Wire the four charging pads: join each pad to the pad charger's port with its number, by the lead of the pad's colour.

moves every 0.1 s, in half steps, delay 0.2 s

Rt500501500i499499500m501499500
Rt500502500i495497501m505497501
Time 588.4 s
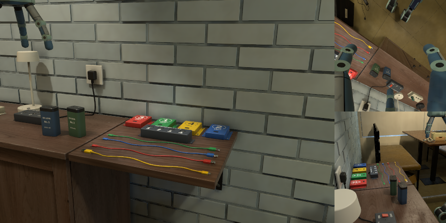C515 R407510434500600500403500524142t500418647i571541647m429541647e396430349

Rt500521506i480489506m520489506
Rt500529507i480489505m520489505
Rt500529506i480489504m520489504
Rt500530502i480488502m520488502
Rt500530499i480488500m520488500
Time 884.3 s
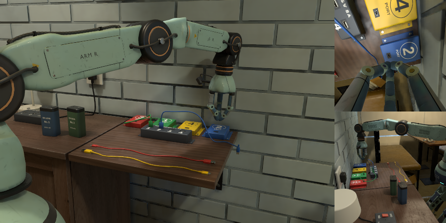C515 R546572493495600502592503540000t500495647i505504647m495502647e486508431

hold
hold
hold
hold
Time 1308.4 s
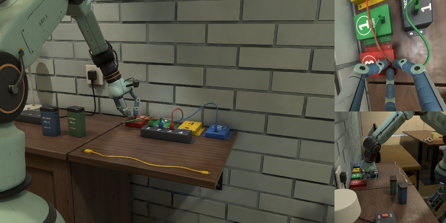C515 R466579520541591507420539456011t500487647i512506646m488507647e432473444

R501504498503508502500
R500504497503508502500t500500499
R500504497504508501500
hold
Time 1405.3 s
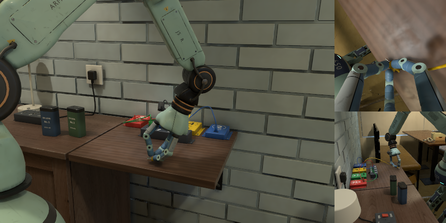C515 R493585438456590500590544502009t500488643i512504644m488505643e473461412

R538494495500468493500
R539494494500468493500
R541494495503468492500
R542494496503468492500
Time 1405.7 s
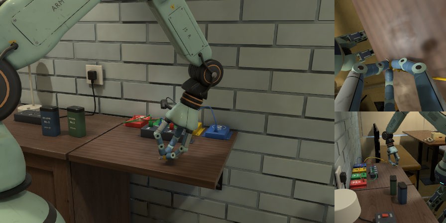C515 R502583437461592491588540524009t500488643i512504644m488505643e474463413

R541496495500468493500
R538498495500468493500
R537500497501468491500
R536500499503468492500
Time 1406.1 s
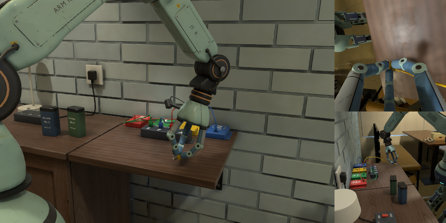C515 R511582436469594484582535546009t500488643i512504644m488505643e475464414

R534500497505468494500
R534500497506468495500
R534500500506468495500
R533502502508470496500
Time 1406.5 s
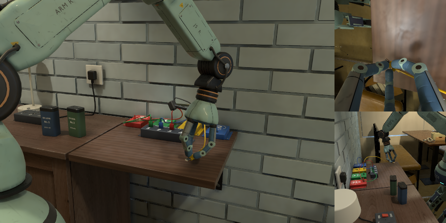C515 R519582435478596481569529566009t500488643i512504644m488505643e476465414

R533502502508470496500
R532502503506470495500
R531502505506468495500
R533502506508468496500
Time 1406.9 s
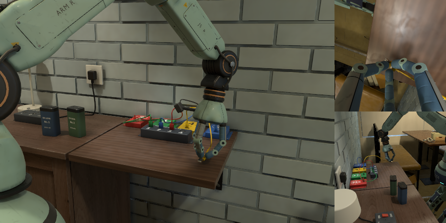C515 R527583435486597482553523582009t500488643i512504644m488505643e477466414

R534500507508470496500
R534500507508468496500
R533502509506468495500
R532502511506470495500
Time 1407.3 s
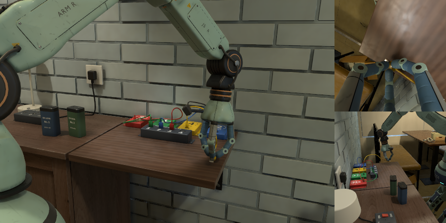C515 R534583437492599485531517594009t500488643i512504644m488505643e479468413

R532504511508468496500
R533504509508468496500
R532502511510470497500
R531502512510470500500
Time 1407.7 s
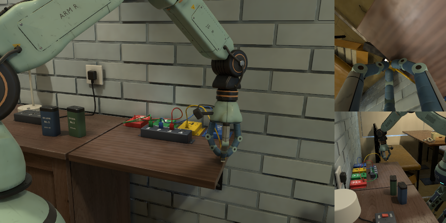C515 R542584439499599489508511599009t500488643i512504644m488505643e481470413

R531504512509468501500
R532506513509468501500
R533506516510470503500
R533510516510470503500
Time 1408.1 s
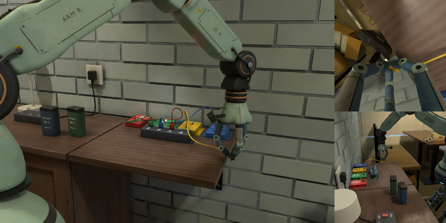C515 R549585442500600496484504599009t500488643i512504644m488505643e485473412

R532512518510468500500
R532514518510468500500
R530514517509470501500
R527516517510472503500
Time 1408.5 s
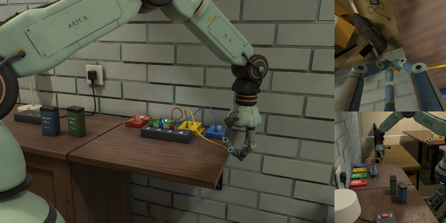C515 R556587446498600503461496592009t500488643i512504644m488505643e490480412

R524522518509476504500
R521528515509480504500
R515526511509486504500
R509520504508490503500
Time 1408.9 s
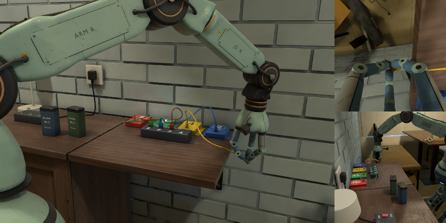C515 R561592450494599509445489582009t500488643i512504644m488505643e495490412

R506512502
hold
hold
hold
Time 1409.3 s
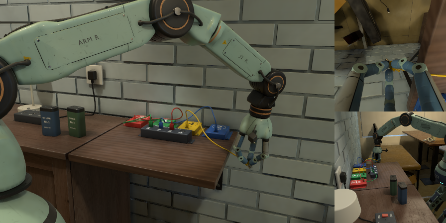C515 R563595451492599512441486579009t500488643i512504644m488505643e497493411

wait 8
Rt500497500i498502499m502501499
Rt500493502i503505502m497504502
Rt500490503i507507503m493506503
Rt500492503i508506503m492506503
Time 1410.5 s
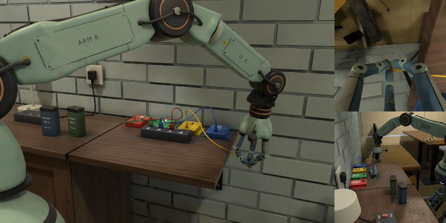C515 R563595451492599512441486580012t500486644i512506644m488506644e497493411

Rm495504502
Ri503501501
Rt500499500i501500500
hold
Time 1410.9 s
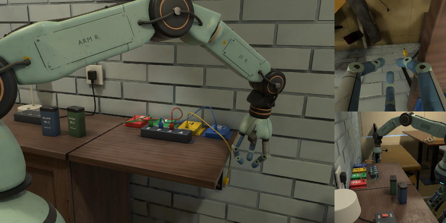C515 R563595451492599512441486580029t500478647i520511647m481511647e497493411

hold
hold
hold
hold
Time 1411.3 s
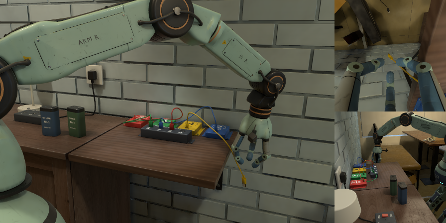C515 R563595451492599512441486580029t500477647i520511646m481511647e497493411

hold
hold
hold
hold
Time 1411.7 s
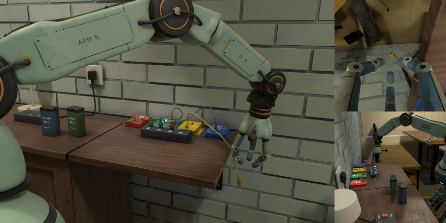C515 R563595451492599512441486580030t500477647i520511646m481511647e497493411

hold
hold
hold
hold
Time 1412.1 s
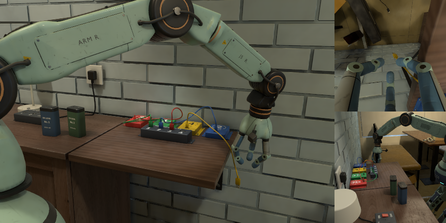C515 R563595451492599512441486580030t500477647i520511646m481511647e497493411

hold
hold
hold
hold
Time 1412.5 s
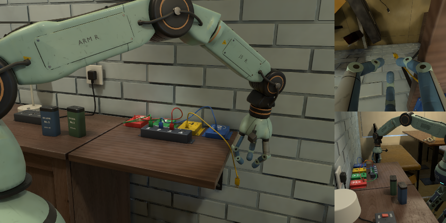C515 R563595451492599512441486580030t500477647i520511646m481511647e497493411

hold
hold
hold
hold
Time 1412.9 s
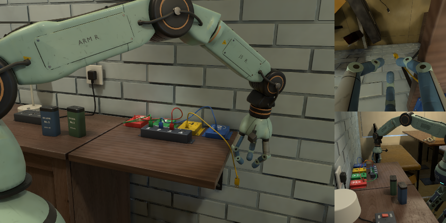C515 R563595451492599512441486580030t500477647i520511646m481511647e497493411

R500502503500494500500
R501504506500486503500
R501510508500478503500
R502514511502472501500
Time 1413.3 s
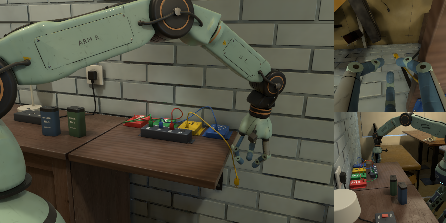C515 R562595452491599512437485576030t500477647i520511646m481511647e497495412

R500518510503470502500
R499520512503468502500
R499524512500470503500
R499524512500472503500
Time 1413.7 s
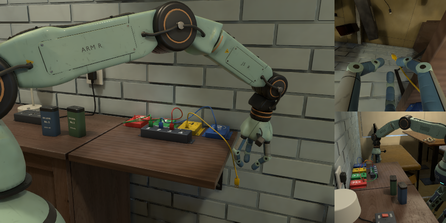C515 R563599454486598511422483560030t500477647i520511646m481511647e499502413

R496528512504474501500
R493530513504480501500
R491530513503484500500
R492528511503488500500
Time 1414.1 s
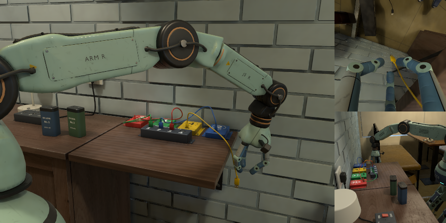C515 R562605457483598509412481544030t500477647i520511646m481511647e500511414

R493524507503490500500
R494518505501494498500
R498510503501496498500
hold
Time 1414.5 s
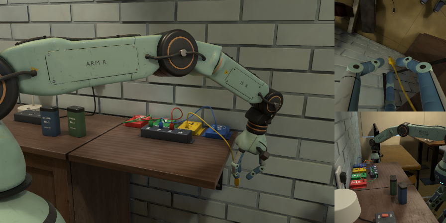C515 R560610458483598510409481536030t500477647i520511646m481511647e500514415

R500500500
hold
Rt500501500i499500500m501499500
R497506500500504500500t500504499i495497498m505497498
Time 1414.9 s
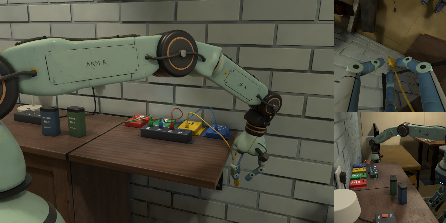C515 R560610459483598510409481536030t500477647i520511646m481511647e500514415

R494512501498506499500t500501500i499500500m501499500
R496512502498506499500t500503499i496498499m504497498
R496512502498506499500t500500501i501500501m499500501
R494514501498506499500
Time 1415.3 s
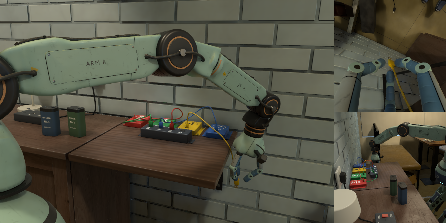C515 R559612459484598510410482539024t500480646i517510646m483510646e500514416

R496512502498506499500m498501501
R499508502500504500500
hold
hold
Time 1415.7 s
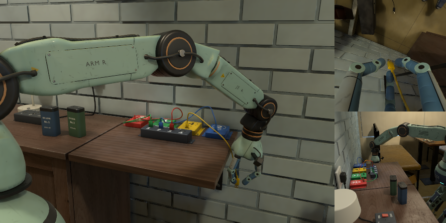C515 R558615459485598510411482543025t500480647i518510646m482510647e499514416

hold
Rt500506499i496498500m505498500
hold
Rt500506500i496498500m505497500
Rt500505500i496498500m505497500
Rt500504500i496498500m505497500
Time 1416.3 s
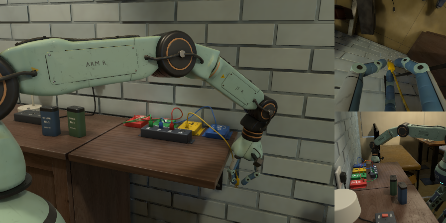C515 R558615459485598510411482543017t500485646i515508647m486509647e499514416

Rt500505500i496498500m505497500
Rt500505500i495498500m505497500
Rt500501500i499500500m502499499
Rt500502498i495497497m506497496
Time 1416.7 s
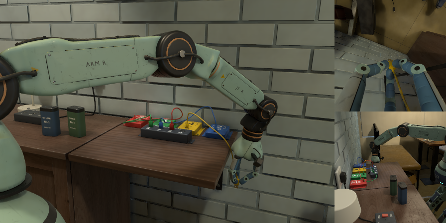C515 R558615459485598510411482543008t500490647i512506647m490506647e499514416

Rt500505496i491495494m510495493
Rm509495495
Ri492497496m508496496
Ri492497496
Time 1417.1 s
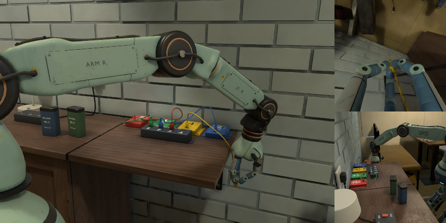C515 R558615459485598510411482543003t500492645i510505646m492504646e499514416

hold
Rt500504498
hold
hold
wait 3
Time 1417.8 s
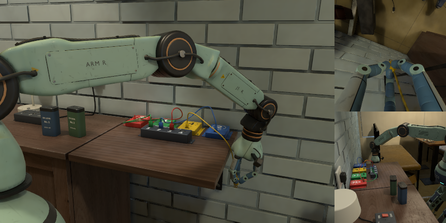C515 R558615459485598510411482543003t500492645i510505646m492504646e499514416

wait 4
R501490498
R503478500
R504464498
R502456497
R504454495
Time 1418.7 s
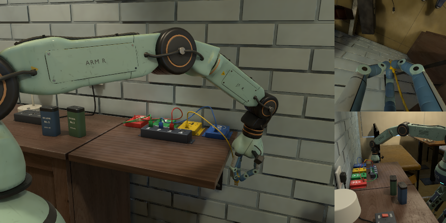C515 R559610459485598510411482543003t500492645i510505646m492504646e499511416

R502454497
R501452496
R501452496
R499454494
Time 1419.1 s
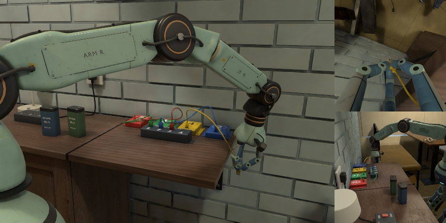C515 R559600458485598510411482543003t500492645i510505646m492504646e498503415

R496454495498498499500
R498452496497496498500
R498454496496496499500
R496452495496496499500
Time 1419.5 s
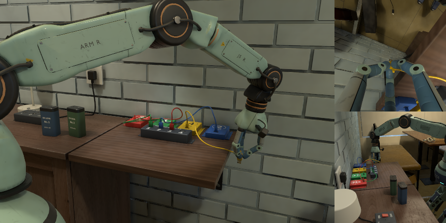C515 R559590457486599509411484542003t500492645i510505646m492504646e496496414

R494450495497496498500
R492452494495496496500
R490456493494496498500
R487462493496496499500
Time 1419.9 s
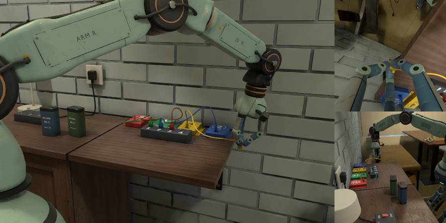C515 R558579456488599505409487539003t500492645i510505646m492504646e493488414

R485464494498496499500
R477466494
R469468492
R460470493
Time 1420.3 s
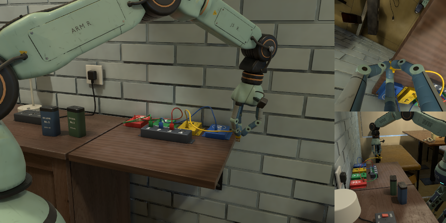C515 R554571454489599503408488537003t500492645i510505646m492504646e489480413

R456472496
R455476497
R454480502
R455486504
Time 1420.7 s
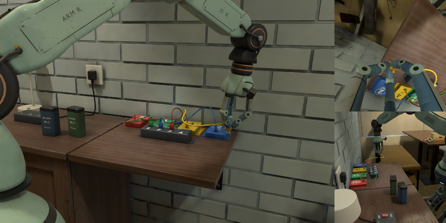C515 R545565453489599504408488537003t500492645i510505646m492504646e482469412

R458490507
R459492509
R457494511
R456494510
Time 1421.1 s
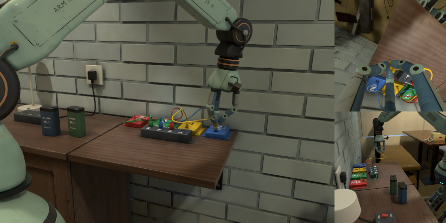C515 R535562455489599503408488537003t500492645i510505646m492504646e475463412

R455494512499500502500
R460496511
R463498507
R471498506
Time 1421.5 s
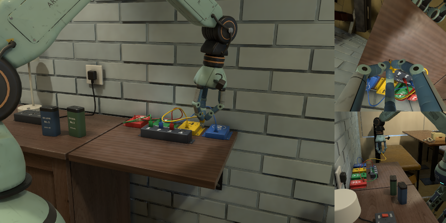C515 R526561457488599503408488538003t500492645i510505646m492504646e469458412

R479498505
R489500502
R497500500
hold
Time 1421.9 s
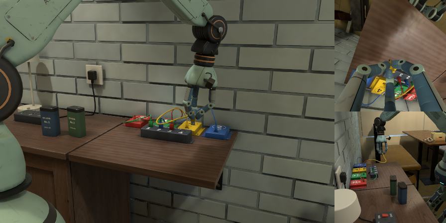C515 R521561458488599503408488538003t500492645i510505646m492504646e466456412

hold
R498498506
R495494516
R494490525
R492488531
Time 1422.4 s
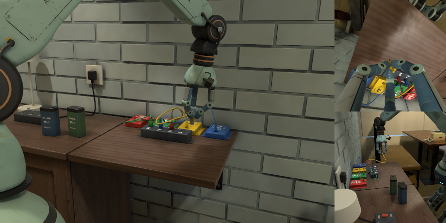C515 R520560460488599503408488538003t500492645i510505646m492504646e466456413

R490492535
R490494535
R491496533
R490498535
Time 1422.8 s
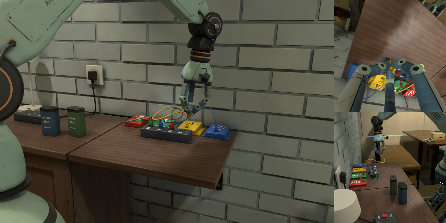C515 R518558467488599503408488538003t500492645i510505646m492504646e465458415

R491502536
R493504537
R493506540
R493508537
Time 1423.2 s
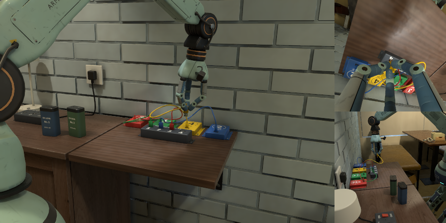C515 R516558475488599503408488538003t500492645i510505646m492504646e466461419

R495510531
R495512524
R497518518
R498524516
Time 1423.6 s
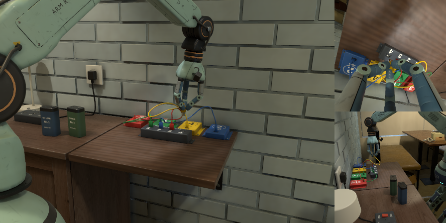C515 R515561482488599503408488538003t500492645i510505646m492504646e466465423

R498530513
R499530509
R499526504501500498500
R500518503
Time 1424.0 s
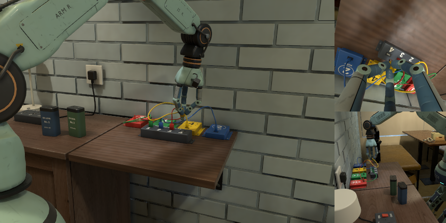C515 R515567484488599503408488537003t500492645i510505646m492504646e467469426

R502510501
hold
hold
hold
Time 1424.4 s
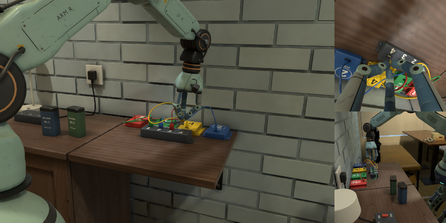C515 R515569485489599503408488537003t500492645i510505646m492504646e468470426

R500502500
R500508500
R502512501502500501500
R502516501
R500516500500500503500
R500514500
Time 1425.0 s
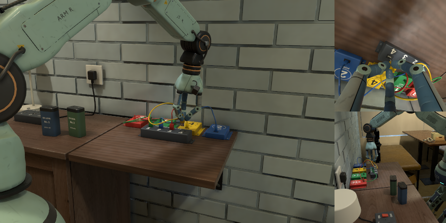C515 R515571485488599504408488537003t500492645i510505646m492504646e469471427

R502510501502500501500
R502506501
hold
hold
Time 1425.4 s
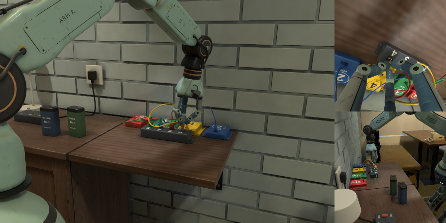C515 R515574485487599504408486537003t500492645i510505646m492504646e470472427

R500502500
R501502498
R501502498
R501502498
hold
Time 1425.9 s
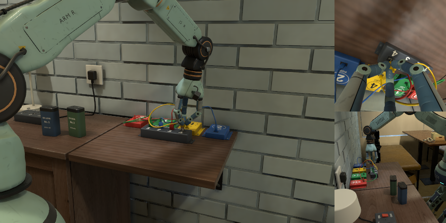C515 R516575485487599504408486537003t500492645i510505646m492504646e470472427

hold
hold
R498500499
hold
hold
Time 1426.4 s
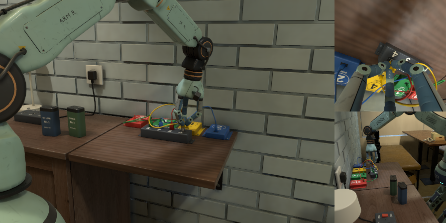C515 R516575485487599504408486537003t500492645i510505646m492504646e470472427

R498502499
hold
hold
hold
hold
